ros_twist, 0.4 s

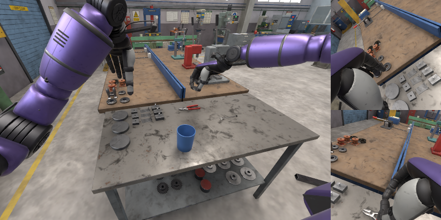R 952 -433 186, 3 41 -91, 100 2 4, 0, tips 29 70 196, 32 93 198, 11 76 129, -17 70 116, -37 68 104. L 824 -13 331, 0 0 -100, -100 0 0, 168, tips 26 19 216, 37 -182 218, 7 -183 219, -22 -184 213, -49 -181 180. Camera 144 -23 601, 80 -21 -56, -25 -97 0

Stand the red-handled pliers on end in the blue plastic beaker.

right_twist: {linear: {x: 0.026, y: 0.054, z: -0.109}, angular: {x: -0.33, y: 0.01, z: -0.01}}
right_gripper: {position: 0.012}
right_thumb: {thumb_x: -0.001, thumb_y: -0.051, thumb_z: 0.003}
right_index: {index_x: -0.007, index_y: 0.056, index_z: 0.004}
right_middle: {middle_x: -0.001, middle_y: -0.001, middle_z: 0.002}
right_ring: {ring_x: 0.000, ring_y: 0.000, ring_z: 0.002}
right_little: {little_x: 0.001, little_y: 0.000, little_z: 0.003}
left_twist: {linear: {x: 0.001, y: 0.000, z: 0.000}, angular: {x: 0.00, y: 0.00, z: 0.00}}
left_gripper: {position: 0.168}
left_thumb: {thumb_x: 0.000, thumb_y: 0.000, thumb_z: 0.000}
left_index: {index_x: 0.000, index_y: 0.000, index_z: 0.000}
left_middle: {middle_x: 0.000, middle_y: 0.000, middle_z: 0.000}
left_ring: {ring_x: 0.000, ring_y: 0.000, ring_z: 0.000}
left_little: {little_x: 0.000, little_y: 0.000, little_z: 0.000}
